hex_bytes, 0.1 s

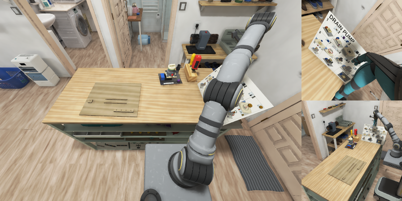R 420 349 461, -37 93 0, 93 37 1, 81, tips 12 -10 103, 18 88 105, 3 89 106. Base. Head 0 53. Camera 675, 0 80 60, 100 0 0

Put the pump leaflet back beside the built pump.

7FE80B7FF80080080000080080080080080080080080080081B746800800800
